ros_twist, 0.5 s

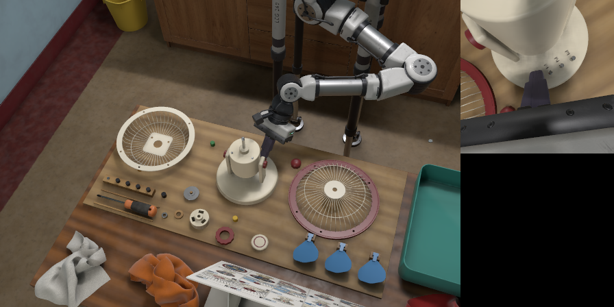R 641 -30 63, 50 -18 -85, -35 -94 0, 0. Base. Camera 1413 268 1297, -50 -27 -83, -36 93 -8

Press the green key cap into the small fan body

twist: {linear: {x: -0.026, y: -0.015, z: 0.066}, angular: {x: 0.01, y: 0.00, z: 0.00}}
gripper: {position: 0.030}
cmd_vel: {linear: {x: 0.000, y: 0.000}, angular: {z: 0.000}}
